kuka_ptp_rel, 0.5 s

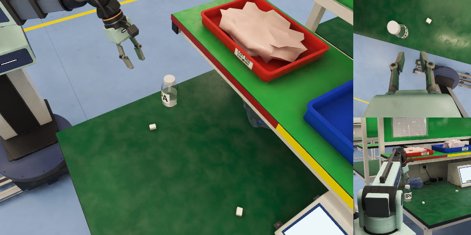R joints -55 100 53 53 -8 -80 -138, 441 501 200, 31 20 -93, 25 -96 -13, 38. Torso joints 570. Base. Camera 1092 261 788, -51 32 -80, 52 86 1

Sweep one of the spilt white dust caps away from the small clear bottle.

PTP_REL {A1 3.92, A2 -11.26, A3 -8.8, A4 -8.8, A5 -8.44, A6 17.13, A7 -2.35}
GRIP(13.3)
